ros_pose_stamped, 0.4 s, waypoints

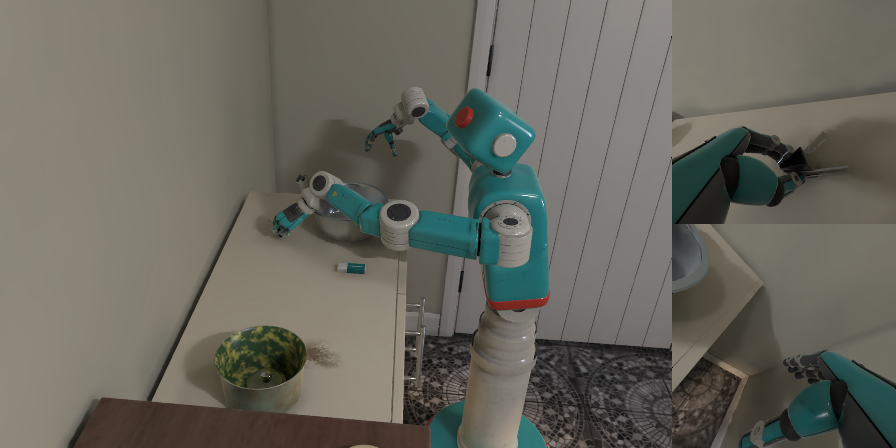R 339 -291 108, 0 0 -100, 94 -34 0, 63, tips 10 -8 81, 14 69 82, 3 70 83, -8 70 80, -19 69 68. L 557 -12 21, 32 -34 -88, -73 -69 0, 4, tips 9 -22 82, 16 -36 82, 5 -36 83, -7 -26 40, -14 -26 35. Camera 295 1243 812, 9 -85 -52, -99 -11 1
right_pose: {position: {x: 0.3386, y: -0.2912, z: 0.1075}, orientation: {x: -0.818, y: -0.575, z: -0.002, w: 0.000}}
right_gripper: {position: 0.0634}
right_thumb: {thumb_x: 0.0098, thumb_y: -0.0076, thumb_z: 0.0813}
right_index: {index_x: 0.0139, index_y: 0.0694, index_z: 0.0821}
right_middle: {middle_x: 0.0026, middle_y: 0.0699, middle_z: 0.0827}
right_ring: {ring_x: -0.0083, ring_y: 0.0701, ring_z: 0.0803}
right_little: {little_x: -0.0186, little_y: 0.0687, little_z: 0.0676}
left_pose: {position: {x: 0.5570, y: -0.0125, z: 0.0213}, orientation: {x: 0.891, y: -0.385, z: 0.221, w: 0.094}}
left_gripper: {position: 0.0039}
left_thumb: {thumb_x: 0.0092, thumb_y: -0.0221, thumb_z: 0.0820}
left_index: {index_x: 0.0165, index_y: -0.0361, index_z: 0.0823}
left_middle: {middle_x: 0.0053, middle_y: -0.0356, middle_z: 0.0827}
left_ring: {ring_x: -0.0068, ring_y: -0.0262, ring_z: 0.0398}
left_little: {little_x: -0.0136, little_y: -0.0260, little_z: 0.0353}

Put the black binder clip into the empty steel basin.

right_pose: {position: {x: 0.3386, y: -0.2911, z: 0.1076}, orientation: {x: -0.818, y: -0.575, z: -0.002, w: 0.000}}
left_pose: {position: {x: 0.5528, y: -0.0104, z: 0.0505}, orientation: {x: 0.887, y: -0.395, z: 0.220, w: 0.098}}
left_gripper: {position: 0.0000}
left_thumb: {thumb_x: 0.0124, thumb_y: -0.0370, thumb_z: 0.0760}
left_index: {index_x: 0.0142, index_y: -0.0283, index_z: 0.0799}
left_middle: {middle_x: 0.0033, middle_y: -0.0286, middle_z: 0.0787}
left_ring: {ring_x: -0.0068, ring_y: -0.0262, ring_z: 0.0382}
left_little: {little_x: -0.0139, little_y: -0.0271, little_z: 0.0337}
